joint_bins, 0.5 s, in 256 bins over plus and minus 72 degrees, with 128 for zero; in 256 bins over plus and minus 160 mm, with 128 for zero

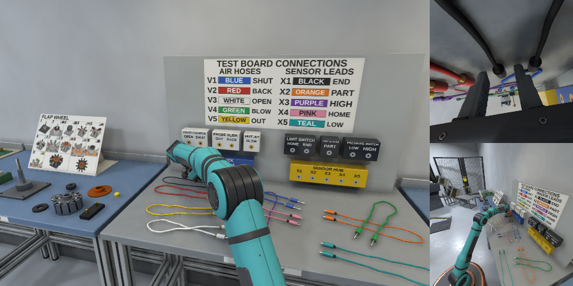R joints -31 35 68 -38 110 129, 823 311 18, -13 -76 -64, 99 -17 0, 33. Base. Camera -167 163 563, 93 14 -33, 14 -99 -1

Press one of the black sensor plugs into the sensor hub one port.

128 128 128 128 128 128 0 128 128 128
